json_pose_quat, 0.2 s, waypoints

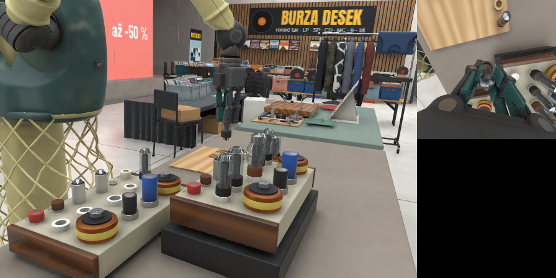R 743 -172 230, 1 0 -100, 79 -62 0, 26. Base. Camera 941 -1129 409, -25 94 -25, 96 27 4
{"arm": {"position": [0.743, -0.172, 0.230], "rotation": [0.000, 0.900, 0.437, 0.003], "gripper": 0.026}, "base": [0.000, 0.000, 0.000]}

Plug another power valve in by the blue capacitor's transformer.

{"arm": {"position": [0.713, -0.216, 0.236], "rotation": [-0.001, 0.901, 0.433, -0.002], "gripper": 0.000}}
